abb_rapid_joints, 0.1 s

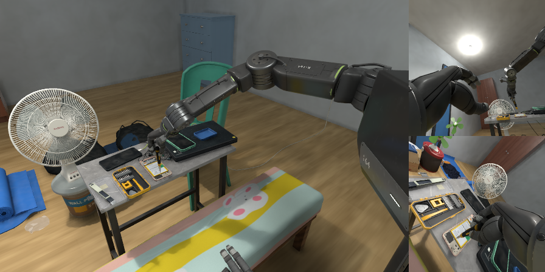R joints 93 37 -117 72 56 -54 81, 672 -297 106, 3 -6 -100, 90 -44 5, 5, tips 13 30 104, 20 48 105, 4 48 104, -8 36 46, -19 35 42. L joints -8 42 -38 109 26 38 25, 399 82 110, 53 -82 -19, -42 -7 -90, 41, tips 12 -13 105, 20 -66 106, 5 -66 105, -8 -34 55, -18 -33 50. Torso joints 551. Camera 416 414 602, 11 -86 -50, -99 -13 0
T_ROB_R: MoveAbsJ [92.9,37.1,-117.5,72.5,55.9,-54.2,81.3], vmax, fine, tool0;
T_ROB_R: g_MoveTo 5.3;
T_ROB_R: Set_thumb [12.6,30.2,103.9];
T_ROB_R: Set_index [20.1,47.9,104.8];
T_ROB_R: Set_middle [4.4,48.4,104.3];
T_ROB_R: Set_ring [-8.1,36.0,46.4];
T_ROB_R: Set_little [-18.5,34.8,42.3];
T_ROB_L: MoveAbsJ [-8.2,41.9,-37.8,108.8,26.4,38.0,25.0], vmax, fine, tool0;
T_ROB_L: g_MoveTo 40.7;
T_ROB_L: Set_thumb [12.4,-12.6,104.7];
T_ROB_L: Set_index [19.8,-65.8,105.5];
T_ROB_L: Set_middle [5.1,-66.2,105.2];
T_ROB_L: Set_ring [-8.4,-33.9,55.2];
T_ROB_L: Set_little [-18.0,-33.0,49.7];
Set_torso [551.1];

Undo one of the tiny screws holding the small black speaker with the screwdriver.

T_ROB_R: MoveAbsJ [90.6,25.4,-116.9,58.3,62.0,-73.3,100.1], vmax, fine, tool0;
T_ROB_R: g_MoveTo 0.0;
T_ROB_R: Set_thumb [13.9,47.9,96.8];
T_ROB_R: Set_index [17.9,38.3,100.8];
T_ROB_R: Set_middle [4.4,38.9,99.7];
T_ROB_R: Set_ring [-8.2,35.3,47.1];
T_ROB_R: Set_little [-18.3,34.8,42.2];
T_ROB_L: MoveAbsJ [-8.3,42.0,-37.7,109.1,26.5,37.9,25.0], vmax, fine, tool0;
T_ROB_L: Set_thumb [12.4,-12.7,104.7];
T_ROB_L: Set_ring [-8.4,-33.7,55.2];
T_ROB_L: Set_little [-17.5,-33.1,48.9];
Set_torso [550.2];
